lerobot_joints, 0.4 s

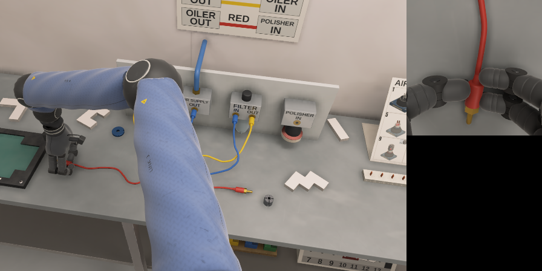R joints 91 -18 -119 63 -64 13 -6, 742 341 881, 0 0 -100, -100 0 0, 8, tips 0 -15 156, 15 14 158, -15 16 159. Torso joints 812. Base. Camera 77 -196 1883, 66 8 -75, 16 -99 3
{"j1.pos": 91.3, "j2.pos": -18.0, "j3.pos": -118.6, "j4.pos": 63.2, "j5.pos": -64.2, "j6.pos": 13.3, "j7.pos": -5.8, "grip.pos": 5, "thumb_x.pos": 0.0, "thumb_y.pos": -15.4, "thumb_z.pos": 155.8, "index_x.pos": 15.2, "index_y.pos": 14.0, "index_z.pos": 158.1, "middle_x.pos": -15.2, "middle_y.pos": 15.9, "middle_z.pos": 159.1, "t1.pos": 811.8, "forward.pos": 0.0, "left.pos": 0.0, "turn_left.pos": 0.0}

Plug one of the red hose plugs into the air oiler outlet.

{"j1.pos": 93.6, "j2.pos": -15.5, "j3.pos": -114.8, "j4.pos": 65.8, "j5.pos": -67.2, "j6.pos": 14.4, "j7.pos": -0.7, "grip.pos": 0, "thumb_x.pos": 0.0, "thumb_y.pos": 3.6, "thumb_z.pos": 144.7, "index_x.pos": 15.2, "index_y.pos": -3.6, "index_z.pos": 149.6, "middle_x.pos": -15.2, "middle_y.pos": -3.0, "middle_z.pos": 150.0, "t1.pos": 811.7, "forward.pos": 0.0, "left.pos": 0.2, "turn_left.pos": 0.0}
